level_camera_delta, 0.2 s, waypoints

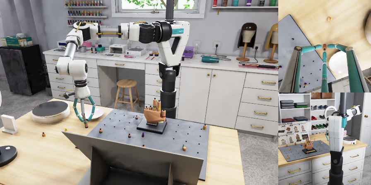R -291 566 933, 0 100 0, -18 0 98, 25, tips 0 -18 200, 16 9 200, -16 10 200. Base. Camera 611, 0 40 92, 100 1 0

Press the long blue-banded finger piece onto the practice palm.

R501506500500500500491t500505500i495498500m505497500 B500500500
